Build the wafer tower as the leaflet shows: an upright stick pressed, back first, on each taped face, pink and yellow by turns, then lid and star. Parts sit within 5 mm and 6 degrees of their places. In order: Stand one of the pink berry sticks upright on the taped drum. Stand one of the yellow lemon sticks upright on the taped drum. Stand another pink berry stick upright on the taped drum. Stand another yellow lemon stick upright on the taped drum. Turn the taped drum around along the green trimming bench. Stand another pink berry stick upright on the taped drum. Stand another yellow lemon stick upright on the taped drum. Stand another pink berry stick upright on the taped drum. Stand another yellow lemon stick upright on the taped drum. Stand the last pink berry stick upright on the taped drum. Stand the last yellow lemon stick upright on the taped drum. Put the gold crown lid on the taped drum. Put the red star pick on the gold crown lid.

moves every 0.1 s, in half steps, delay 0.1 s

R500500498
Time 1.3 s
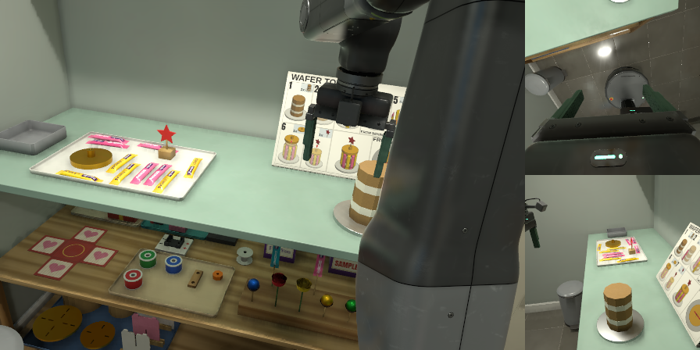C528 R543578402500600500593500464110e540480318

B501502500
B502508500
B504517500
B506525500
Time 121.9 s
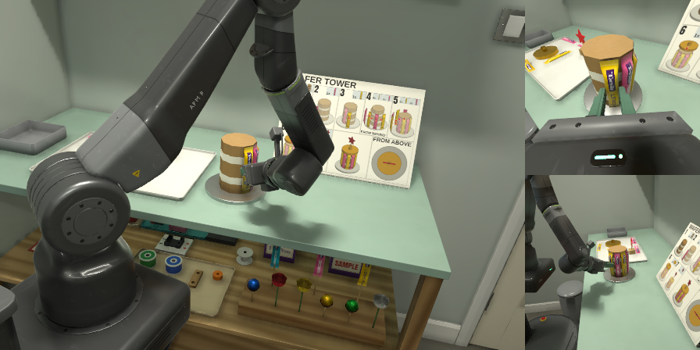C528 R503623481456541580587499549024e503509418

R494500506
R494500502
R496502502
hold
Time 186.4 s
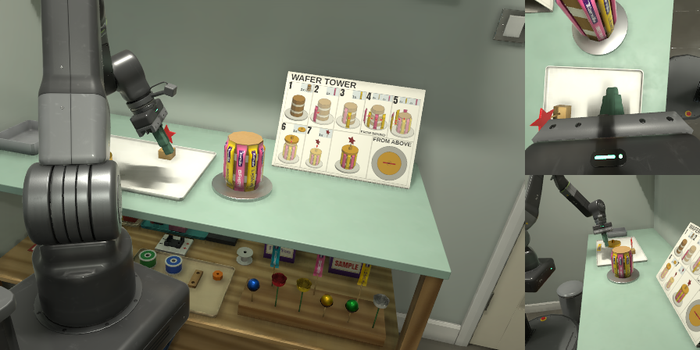C528 R449620490538592506494509401000e428495428

R442506493504504538500
R444506493504504536500
R442506495504504536500
R440506495504504538500
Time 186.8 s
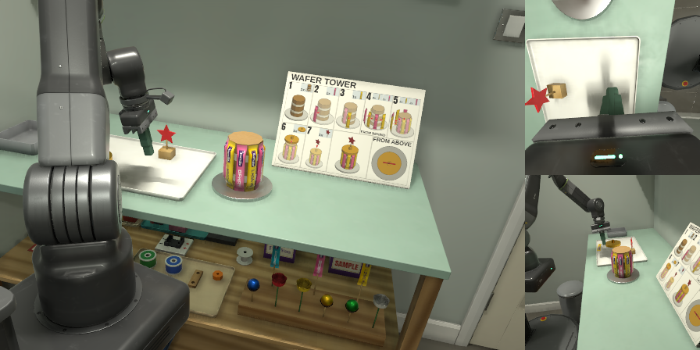C528 R435622488511599508488509401000e429493424

R442508495504504538500
R444510495502504536500
R444510495502506536500
R444508495504506538500
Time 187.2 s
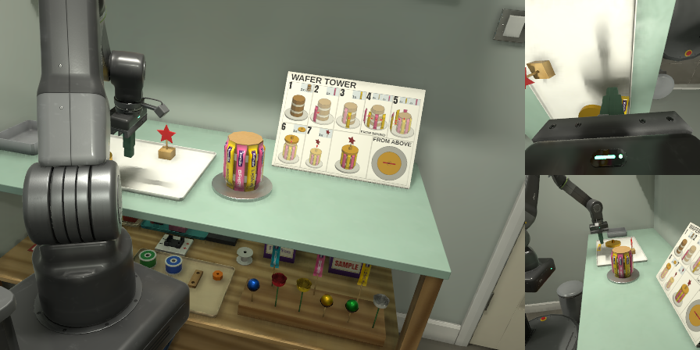C528 R422624488484598510483507402000e430493425

R444508495504504538500
R444510495504504538500
R446510495504504536500
R448510496502504536500
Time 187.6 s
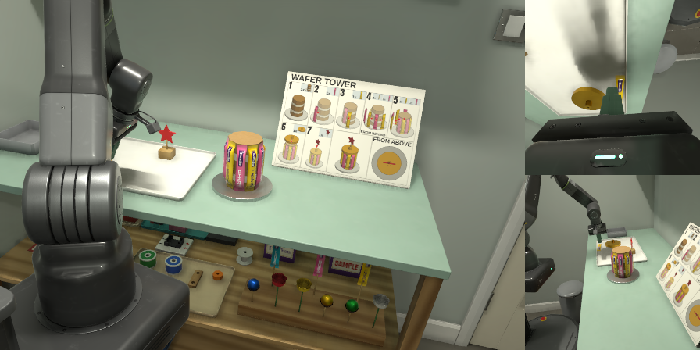C528 R409626487458590514477505403000e432495428

R452512496502504534500
R460514498503504530500
R466516498503502522500
R474518499501500514500
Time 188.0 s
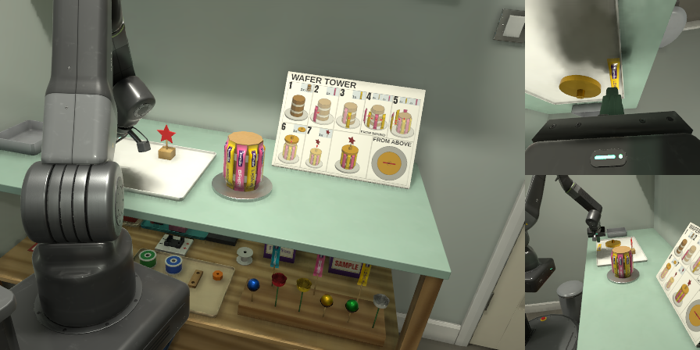C528 R398630487439577518473501404000e433499435

R484514499500500508500
R494506496500500504500
hold
R500500498
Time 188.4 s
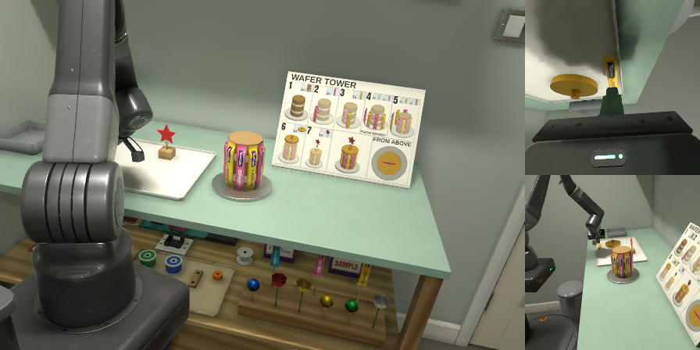C528 R396632487436575518473500404000e433501438

hold
hold
R486516503500502500500
R474532505
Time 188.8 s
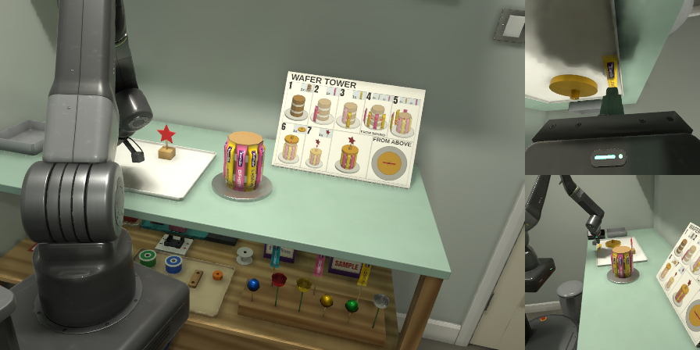C528 R395632488436575518473500404000e432503440

R474532505500502500500
R484520503
R490510500
R494504502
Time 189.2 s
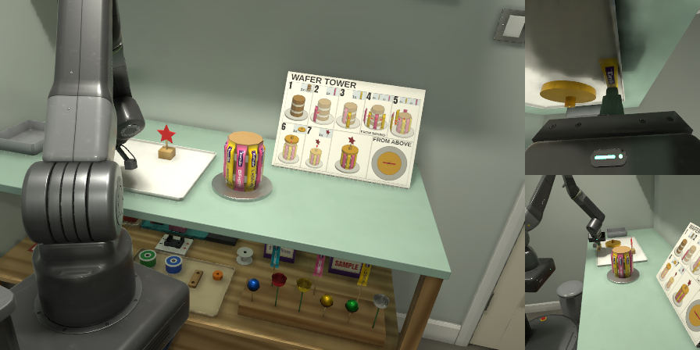C528 R390639489436575519472500404000e429507444

R498500508
R503500516
R505498522
R507498520
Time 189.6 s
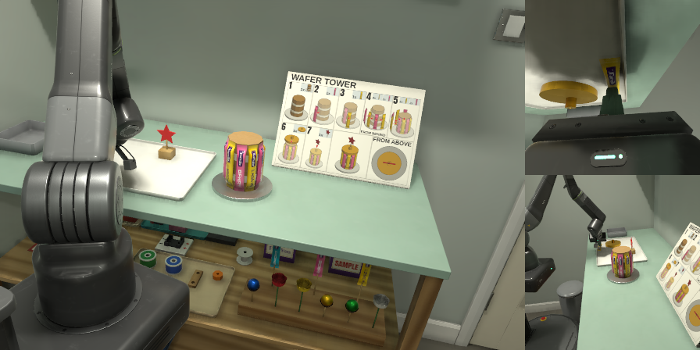C528 R390639492436575519472500404000e429508445

R502498510
R500496502
R500486498
R504478496500500500533
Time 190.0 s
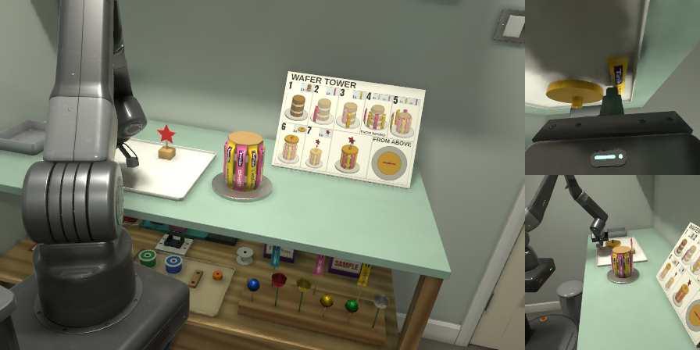C528 R390638494436575519472500404000e429507445

R518478493
R532482490
R537484486
R537486484
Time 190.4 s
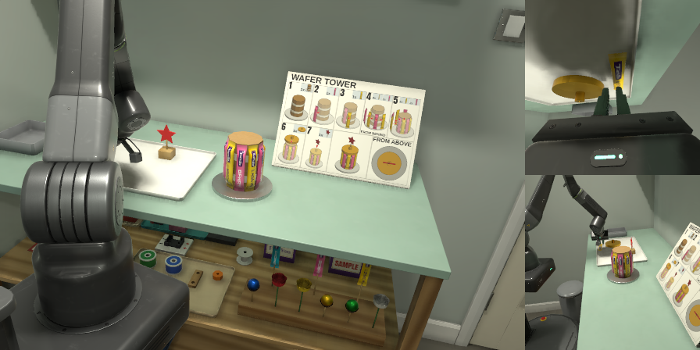C528 R395634493436575519472500404033e433504442

R537486484498500502500
R533488486
R520494491
hold
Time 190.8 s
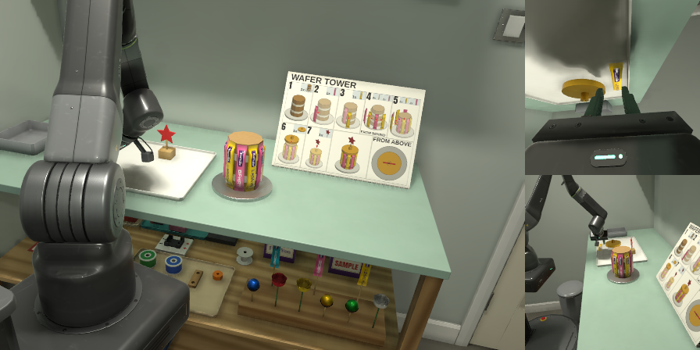C528 R402632490435574518472499404033e437502440

hold
hold
hold
R500498498500500500467
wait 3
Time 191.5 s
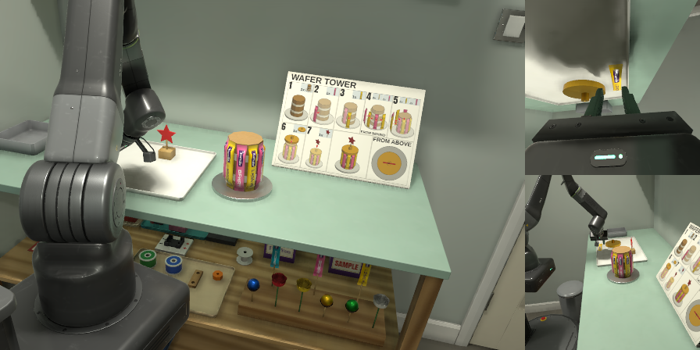C528 R402632490435574518472499404028e437502440

hold
hold
hold
hold
R488498495
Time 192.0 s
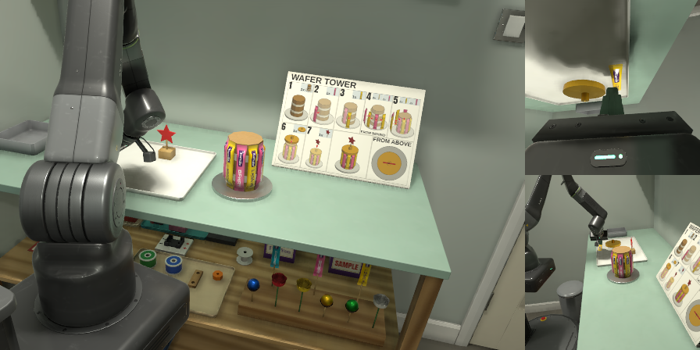C528 R402632490435574518472499404000e437502440

R466496492502498498500
R458500492
R472506495502500500500
R486512499
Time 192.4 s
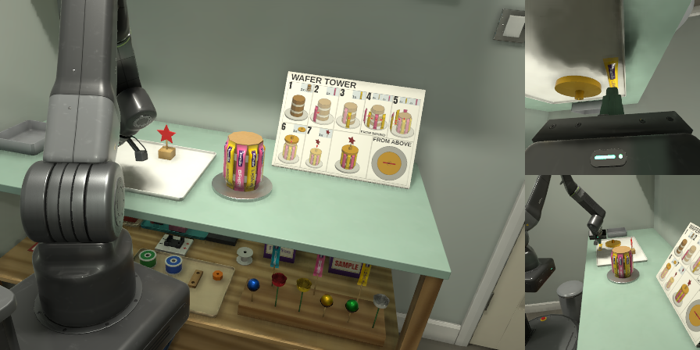C528 R395633489436575518472500404000e432502440

R486518499
R482522501
R480524505
R482520507
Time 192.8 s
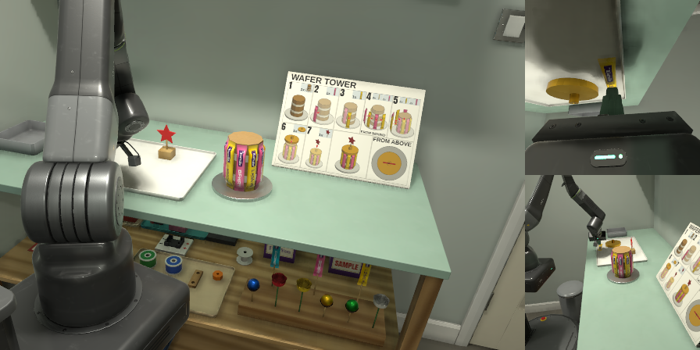C528 R392637490436575518472500404000e430506443

R488512505
R494506504
R500506508
R503504514
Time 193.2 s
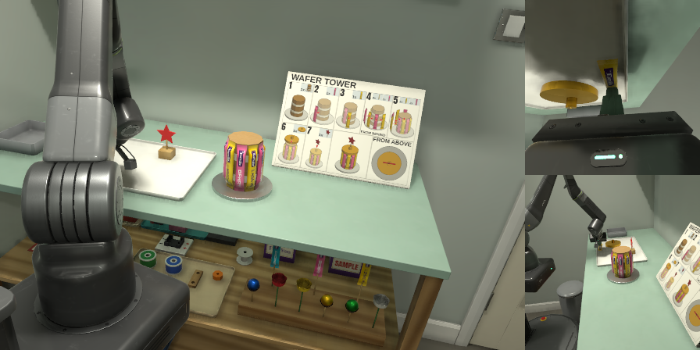C528 R390639491436574518472500404000e429508445

R505504516
R505504512
R504502506
R502494502
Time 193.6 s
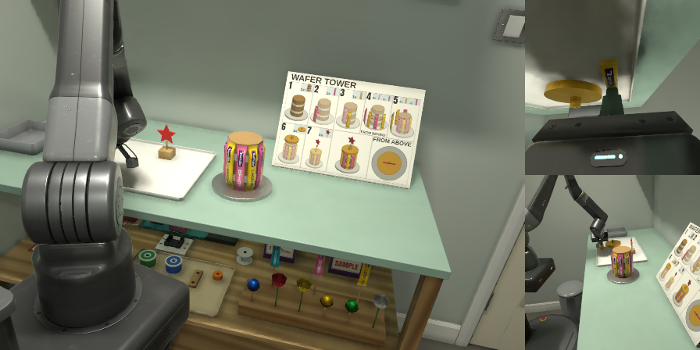C528 R390639494436574518473500404000e429508446

R502482498
R512476493500500500533
R527480489
R535484488
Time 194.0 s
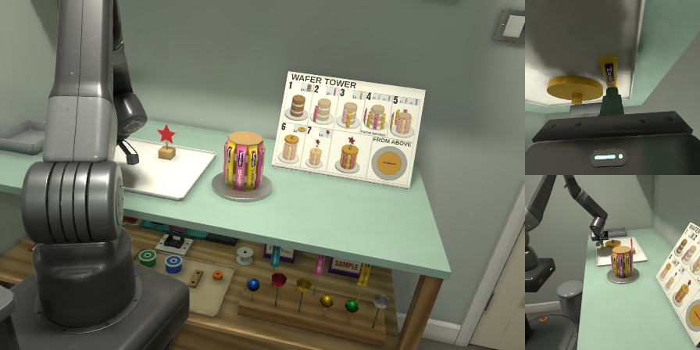C528 R392636493436574518472500404000e431505443

R535486488
R533486488
R533484486498500500500
R525486489
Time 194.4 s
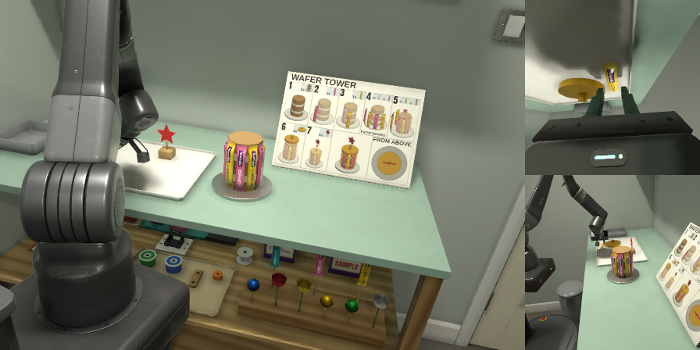C528 R399633491436574518472499404033e436503441

hold
R502498498
hold
hold
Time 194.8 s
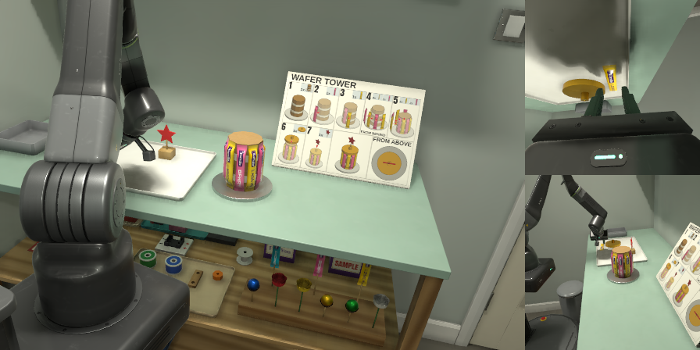C528 R402632490436575517472499404033e436502440

R482516505
R465534512500498500500
R467534512
R478524507
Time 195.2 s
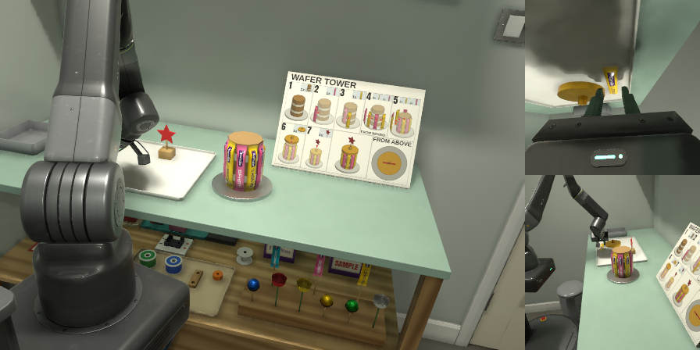C528 R396637492436575517473498404033e433507445

R488514501
R492510498
hold
R500500496
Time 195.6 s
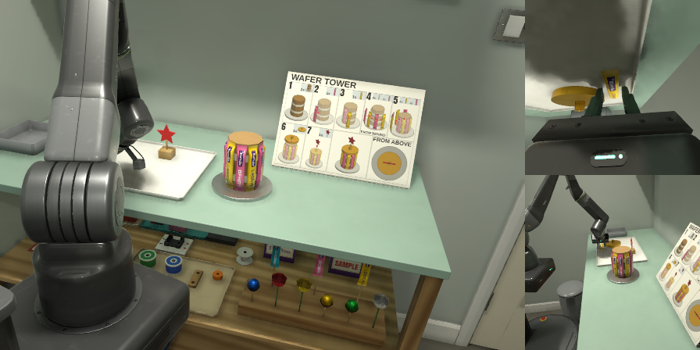C528 R394640493436575517473498404033e431509447

R502498496500500500485
hold
hold
hold
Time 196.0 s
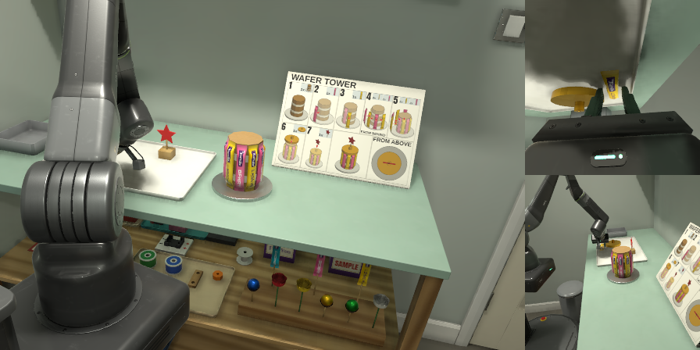C528 R394640493435574517473498404019e431509447

hold
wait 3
R500502498502500500515
hold
hold
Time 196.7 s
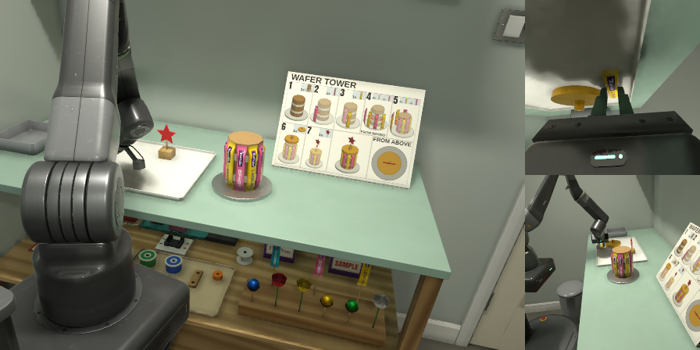C528 R394640493435574517473499404019e432509447

hold
hold
hold
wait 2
R508492496
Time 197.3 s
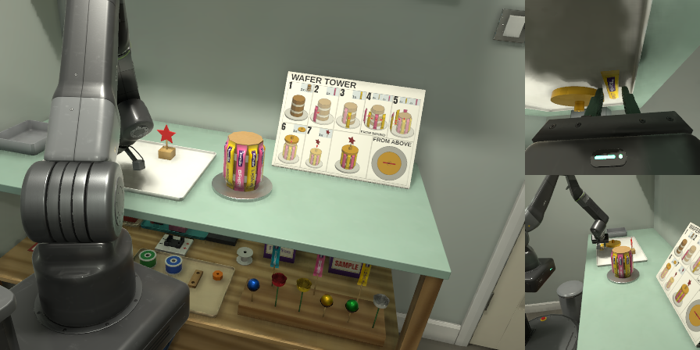C528 R394640493435574517473499404033e431509447

R514484493
R518478493
R518478493
R512486495
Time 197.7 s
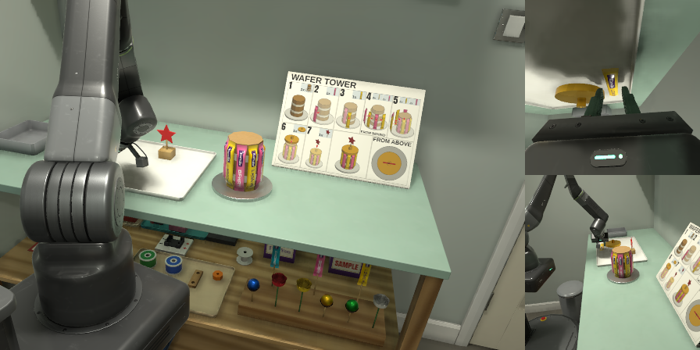C528 R397636492435574517473499404033e434506444

R506494498
R502498498
hold
R498500498
R490512500
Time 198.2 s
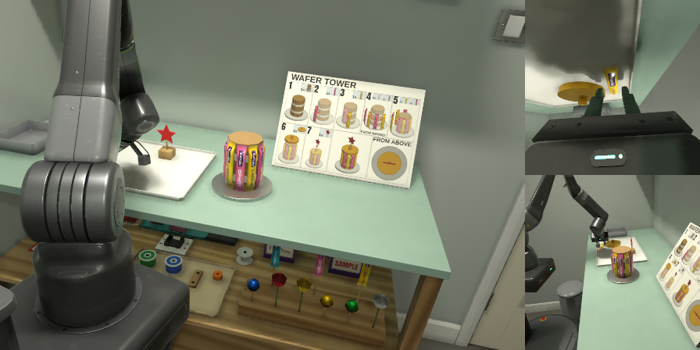C528 R398636492435574517473499404033e434506444

R482522503500502500500
R484518503
R490510500
R496504498
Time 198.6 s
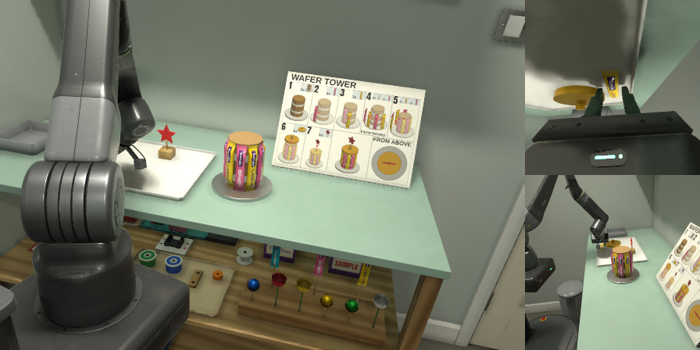C528 R395640493436574518472499404033e432508447

R498502498
hold
hold
R502498498500500500485
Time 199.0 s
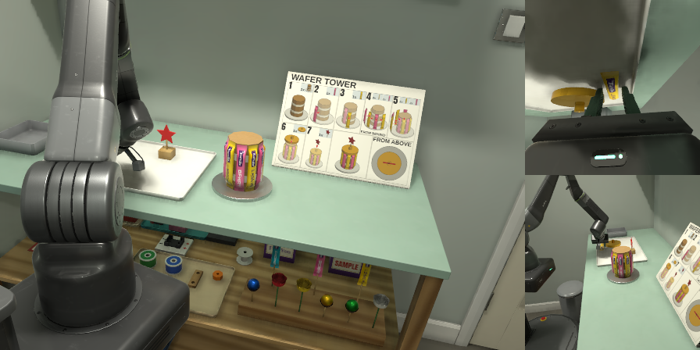C528 R394640493436574518472499404033e431509447

hold
hold
hold
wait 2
R506478496500500498500
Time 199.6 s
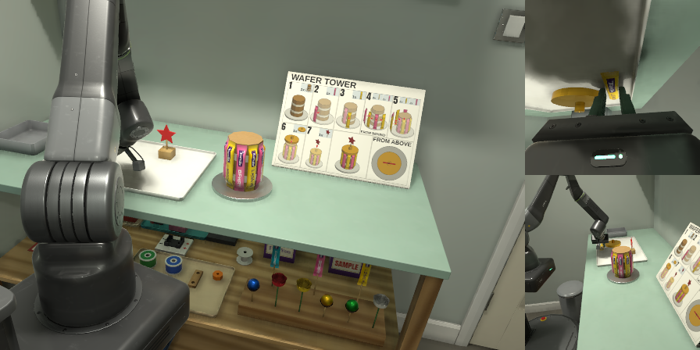C528 R394640493436575518472499404023e432509447

R514460491498500494500
R523454487495500486500
R533460484491502478500
R547460482489502471500
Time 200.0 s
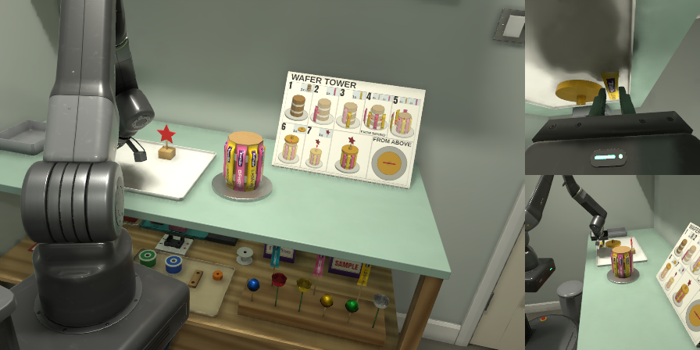C528 R398633491441579516472498404023e431501438

R559460481488502467500
R569460483488502465500
R573464484488502463500
R578470488488502463500
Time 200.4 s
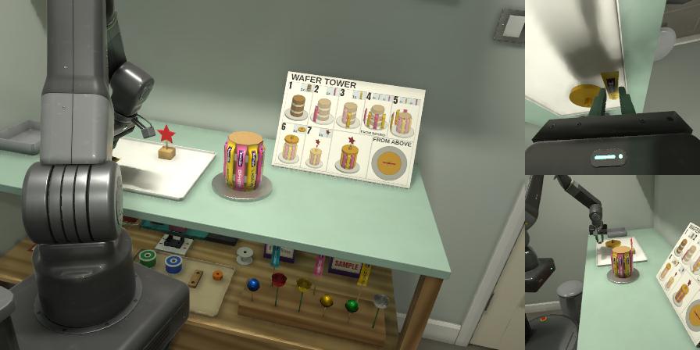C528 R411624488463592508470497405023e431494426

R580474492488502463500
R582476498488502463500
R584476502488502463500
R582482506486504463500
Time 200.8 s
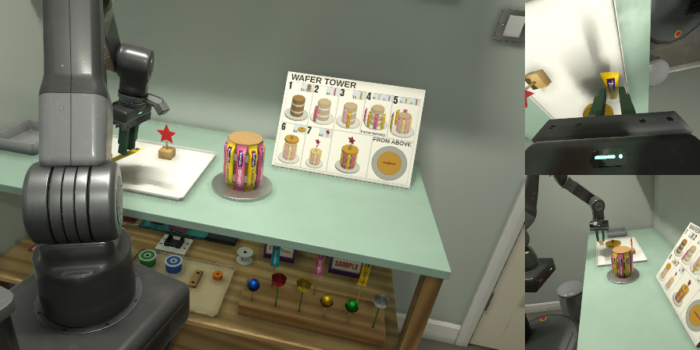C528 R431618487493600499467497406023e433492424

R581486512486504463500
R581486516486502463500
R585486518488502463500
R583490520488502463500
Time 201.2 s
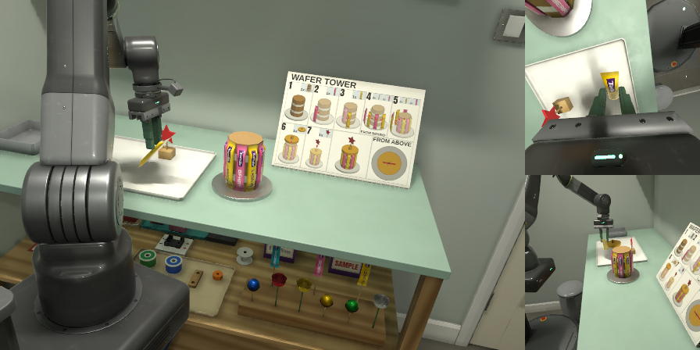C528 R446615490516598490464497407023e433495429

R579492522486502463500
R575498526486502463500
R571504529488502463500
R568508531488500463500
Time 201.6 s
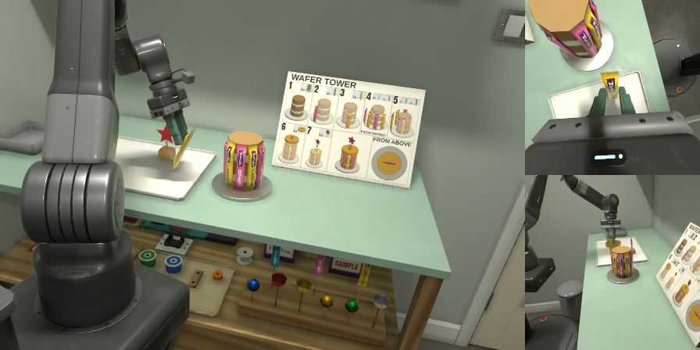C528 R463614496542589480462498408023e434502440

R566508533486500465500
R560510531488502469500
R553512523491502472500
R543518514493500478500
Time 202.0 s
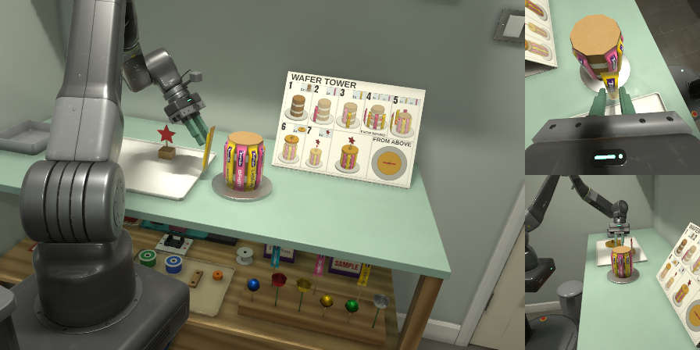C528 R477616503562574472460499408023e435514452

R534522504495500486500
R526516497
R520506493
R512502493
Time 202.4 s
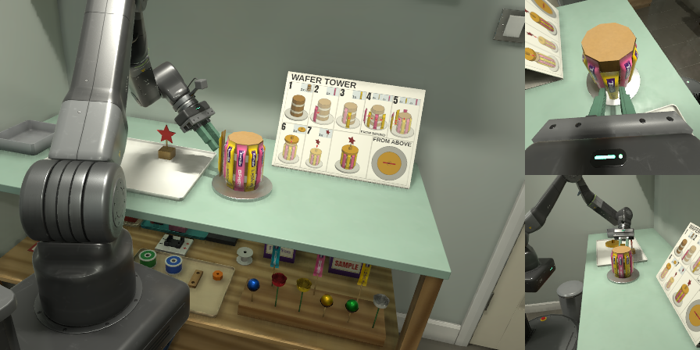C528 R484620504568567470460500408023e437518456

R508500496
hold
hold
hold
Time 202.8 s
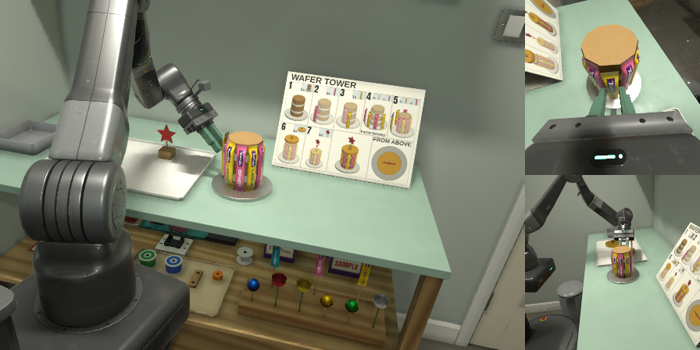C528 R485620504568567470460500408023e438518456

R508500494
R514502491
R514502491
R512500493
R510498494
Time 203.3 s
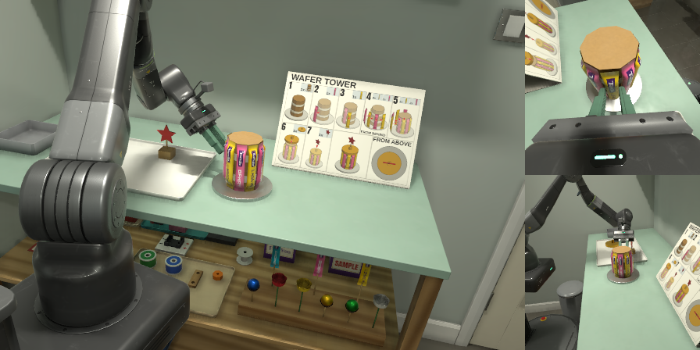C528 R487621503568567470460500408023e439517456

R508500496
hold
R504500498
R504502496
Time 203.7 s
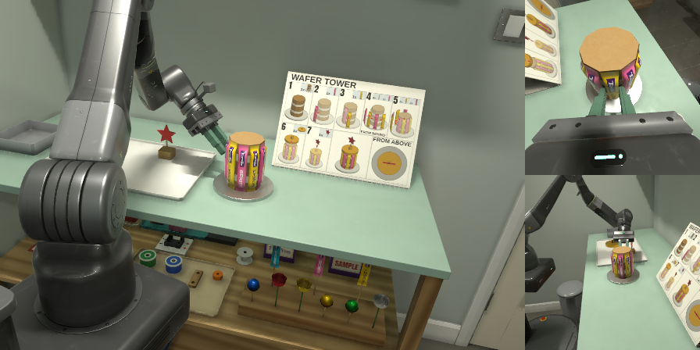C528 R489621502568567470460500408023e440517456

R504504496
R504506496
hold
R504508496
hold
R506506494
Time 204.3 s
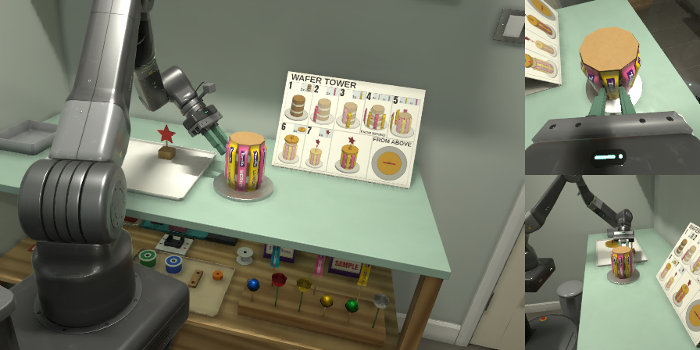C528 R489621502568566470460500408023e440518456

hold
hold
R504504496500500500500
R504504496500500500514
R504504496500500502506
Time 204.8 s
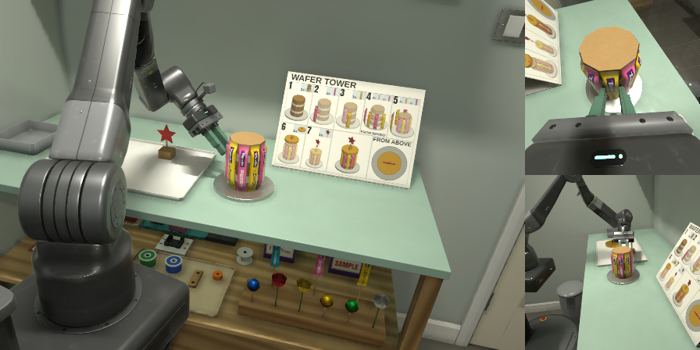C528 R489621502569566470460500408023e440518456

hold
R504502496502500500500
hold
hold
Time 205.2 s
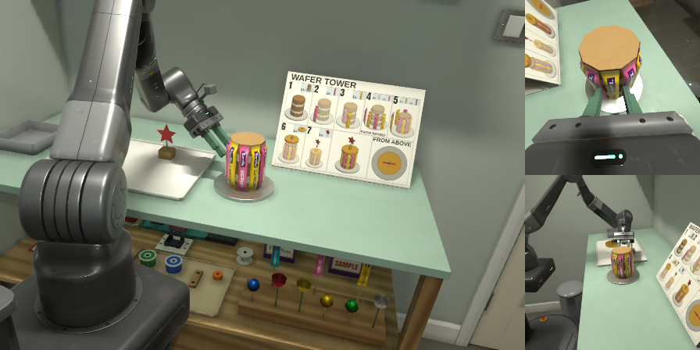C528 R489622502568567470460500408029e440518456

hold
hold
R494496500
R486494503
R478492507
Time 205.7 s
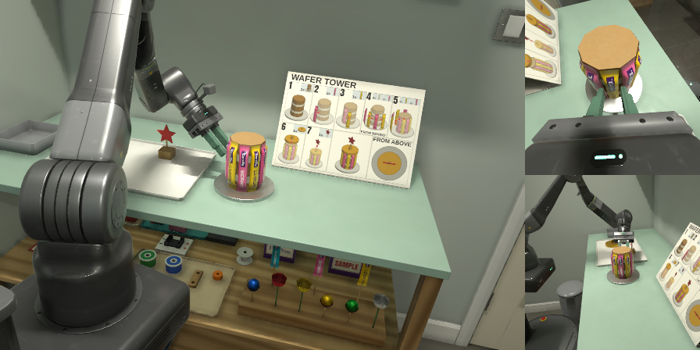C528 R488621502568567471460500408029e439517456

R470488509500500502500
R459482512506500508500
R449476514515500513516
R431476515517498517500
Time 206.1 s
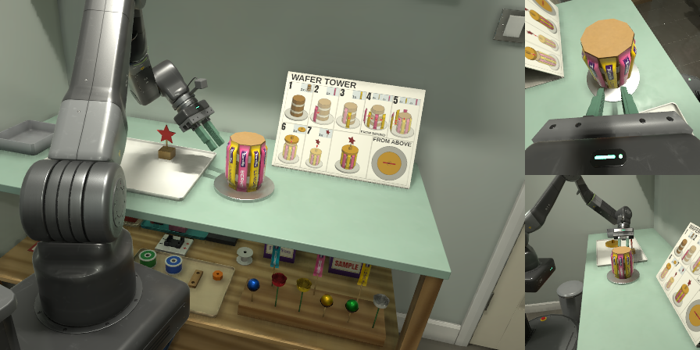C528 R479618506565572474460503408029e435515453

R417482518515496521500
R403488519515496525500
R393496513515496527500
R386502507513496527500
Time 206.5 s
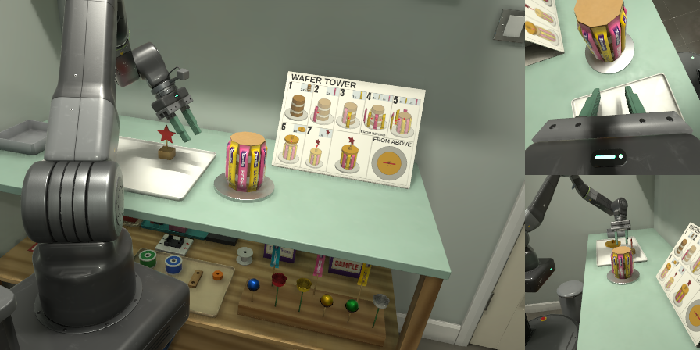C528 R458615510552584485462507408045e428509446

R384506504511496527500
R384508506511498527500
R384510508511498527500
R382512508509498528500
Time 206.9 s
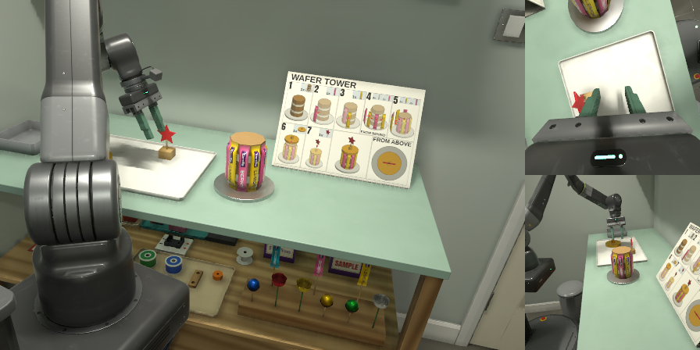C528 R432617511534594494463507407045e420507442

R382512506507498530500
R384514508507500530500
R388516509505502528500
R396520507503502526500
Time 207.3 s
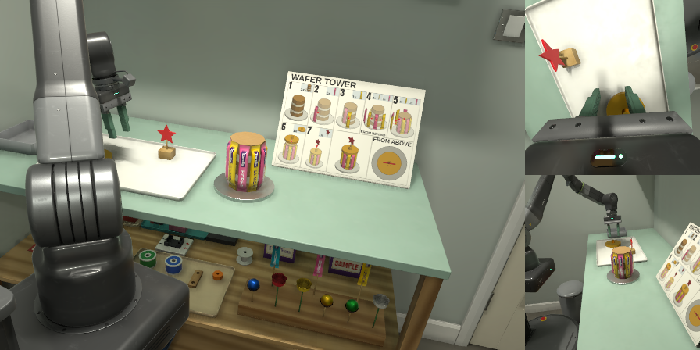C528 R403621514512599499462503408045e413508441

R412522502503500522500
R432524501503500516500
R450528502501502512500
R472518501
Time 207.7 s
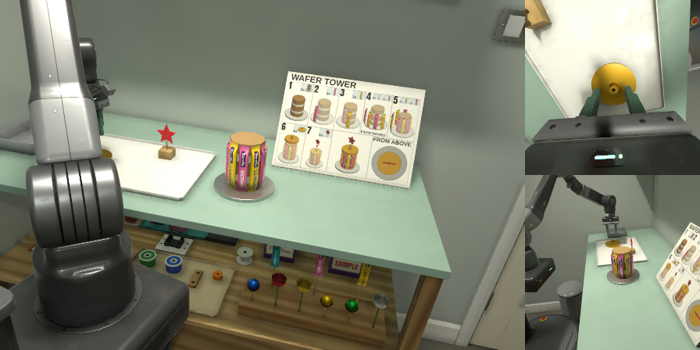C528 R390626514501600500461501408045e408512442

R490506500
hold
hold
hold
R498522498
